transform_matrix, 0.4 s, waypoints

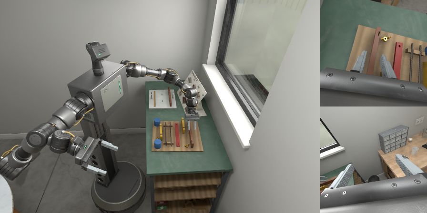R 460 -474 557, 93 21 -31, 21 -98 -1, 110. L 616 291 110, 26 -56 -79, -91 -42 0, 36. Base. Camera 853 -840 1229, -32 71 -62, 91 42 0
right matrix: 0.309 0.214 0.927 0.460 0.055 -0.977 0.207 -0.474 0.949 -0.013 -0.314 0.557; gripper: 0.110
left matrix: 0.329 -0.907 0.262 0.616 -0.716 -0.420 -0.557 0.291 0.616 -0.004 -0.788 0.110; gripper: 0.036
base: 0.000 0.000 0.000

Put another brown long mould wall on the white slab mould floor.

right matrix: 0.309 0.214 0.927 0.460 0.055 -0.977 0.207 -0.473 0.949 -0.013 -0.314 0.557
left matrix: 0.328 -0.911 0.251 0.617 -0.717 -0.412 -0.562 0.282 0.615 0.005 -0.788 0.064
